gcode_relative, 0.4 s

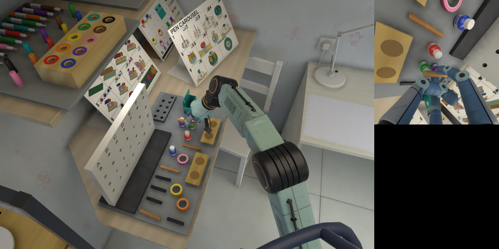R 539 -303 90, 47 11 -88, 86 19 48, 19, tips 0 28 100, 11 3 147, -12 3 147. Camera 155 264 938, 36 -51 -78, -84 -53 -4

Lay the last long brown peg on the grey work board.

G91 G1 X-29.4 Y-88.6 Z-15.1 A-0.7 B2.6 C0.1 S3.6
